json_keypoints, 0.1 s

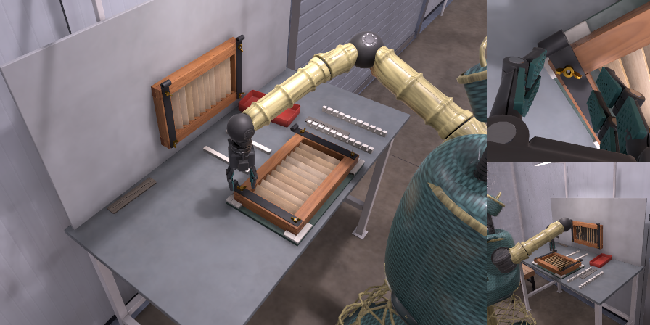R 646 248 94, -1 0 -100, -55 -84 0, 60. Base. Camera -108 895 1127, 55 -48 -69, -66 -75 0
{"arm": {"points": [646.8, 247.7, 214.1, 668.2, 281.4, 94.0, 624.1, 214.4, 94.1]}, "base": [0.0, 0.0, 0.000]}

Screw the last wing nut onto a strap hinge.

{"arm": {"points": [653.1, 248.1, 215.6, 665.8, 289.2, 96.6, 629.0, 218.0, 95.1]}}
